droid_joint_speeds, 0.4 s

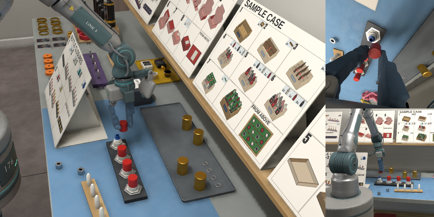R joints -13 32 106 -12 40 84, 567 86 114, 6 -12 -99, 89 46 0, 29. Torso joints 167. Base. Camera 713 -993 881, -2 84 -54, 100 4 2

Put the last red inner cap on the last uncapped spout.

[0.01, 0.00, 0.10, -0.01, -0.03, 0.46, 1.00, 0.000, 0.000, 0.000, 0.000]
